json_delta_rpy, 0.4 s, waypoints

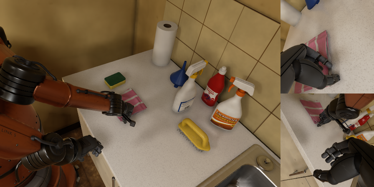R 449 -30 142, 0 0 -100, 47 88 0, 27, tips 13 19 105, 18 59 105, 3 59 105, -11 59 102. L 516 227 13, -1 -5 -100, -26 -97 5, 9, tips 13 -24 105, 13 -54 105, 5 -37 62, -8 -34 56. Camera 631 -305 768, -9 68 -73, 97 22 8

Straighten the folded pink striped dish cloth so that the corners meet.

{"right": {"position": {"x": 0.0, "y": 0.1, "z": 0.0}, "grip": 0.34, "thumb": {"thumb_x": -0.3, "thumb_y": -0.5, "thumb_z": -0.3}, "index": {"index_x": 0.0, "index_y": 0.7, "index_z": -0.4}, "middle": {"middle_x": -0.1, "middle_y": 0.7, "middle_z": 0.0}, "ring": {"ring_x": -0.4, "ring_y": 0.0, "ring_z": -0.3}}, "left": {"position": {"x": -1.5, "y": 1.0, "z": -1.7}, "rotation": {"roll": -1.1, "pitch": 0.5, "yaw": -5.5}, "grip": 0.12, "thumb": {"thumb_x": 0.1, "thumb_y": 0.3, "thumb_z": -0.3}, "index": {"index_x": -0.1, "index_y": -0.3, "index_z": 0.1}, "middle": {"middle_x": 0.0, "middle_y": 0.0, "middle_z": -0.1}, "ring": {"ring_x": -0.2, "ring_y": 0.0, "ring_z": -0.3}}}
